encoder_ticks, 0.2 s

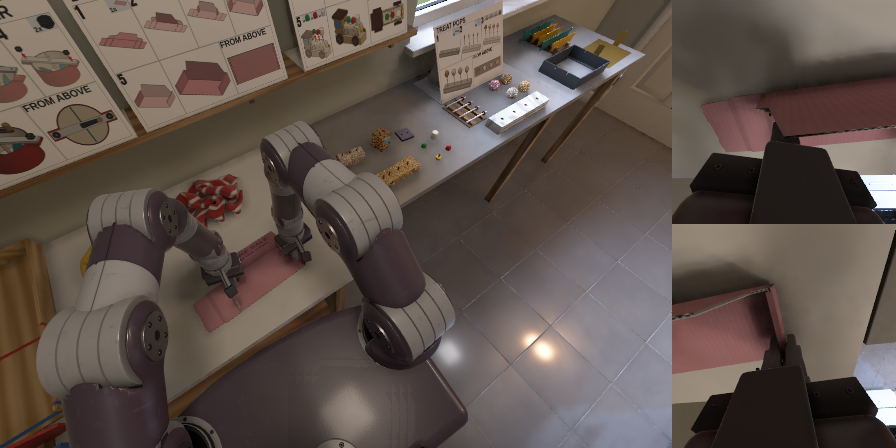R joints -6 50 34 85 0 11 -3, 428 -149 29, 0 0 -100, 16 -99 0, 10. L joints -20 57 22 86 -2 15 12, 437 53 34, 0 1 -100, -16 -99 -1, 0. Torso joints 805. Base. Camera 1 -36 867, 46 -27 -84, -51 -86 0
1977,2616,2438,3010,2050,2177,2012,10,1820,2695,2303,3023,2030,2217,2188,0,805,0,0,2048

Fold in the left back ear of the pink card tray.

1978,2625,2439,3004,2052,2175,2010,7,1820,2724,2278,2976,2051,2263,2277,0,805,0,0,2048
